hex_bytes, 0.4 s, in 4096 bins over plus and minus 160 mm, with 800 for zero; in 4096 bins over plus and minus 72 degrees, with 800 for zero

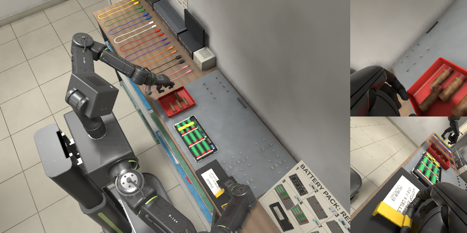R 116 1318 425, -2 100 3, -48 -4 87, 3, tips 14 27 90, 18 49 92, 6 36 54, -8 34 49, -18 33 44. L -134 1268 936, 10 99 4, -92 10 -39, 13, tips 14 -21 90, 14 -57 92, 5 -36 62, -9 -34 55, -18 -32 50. Base. Camera 1370, -6 85 52, 100 7 0

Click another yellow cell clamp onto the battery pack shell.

8037FE7BF800800800FFF80080080080080080080080C7F67FA80C7F17FD80D7F2800800800800800800D8A800800800800800800800800800800800800800800800800800800
